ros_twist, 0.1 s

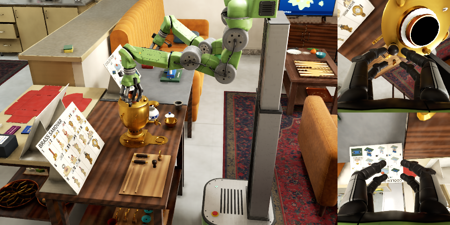R 631 -421 329, 52 -2 -85, 4 100 0, 30, tips 18 -23 147, 18 23 146, -18 23 147, -18 -23 146. L 611 183 294, 0 1 -100, -61 -79 0, 30, tips 18 23 147, 18 -24 147, -18 -22 146, -18 22 146. Base. Camera 162 1730 1111, 14 -86 -49, -99 -15 -2

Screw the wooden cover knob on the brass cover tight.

right_twist: {linear: {x: 0.000, y: 0.000, z: 0.000}, angular: {x: 0.00, y: 0.00, z: 0.00}}
right_gripper: {position: 0.030}
right_thumb: {thumb_x: 0.000, thumb_y: 0.000, thumb_z: 0.000}
right_index: {index_x: 0.000, index_y: 0.000, index_z: 0.000}
right_middle: {middle_x: 0.000, middle_y: 0.000, middle_z: 0.000}
right_ring: {ring_x: 0.000, ring_y: 0.000, ring_z: 0.000}
left_twist: {linear: {x: -0.012, y: -0.039, z: -0.001}, angular: {x: -0.01, y: 0.01, z: 2.00}}
left_gripper: {position: 0.030}
left_thumb: {thumb_x: 0.000, thumb_y: 0.000, thumb_z: 0.000}
left_index: {index_x: 0.000, index_y: 0.000, index_z: 0.000}
left_middle: {middle_x: 0.000, middle_y: 0.000, middle_z: 0.000}
left_ring: {ring_x: 0.000, ring_y: 0.000, ring_z: 0.000}
cmd_vel: {linear: {x: 0.000, y: 0.000}, angular: {z: 0.00}}
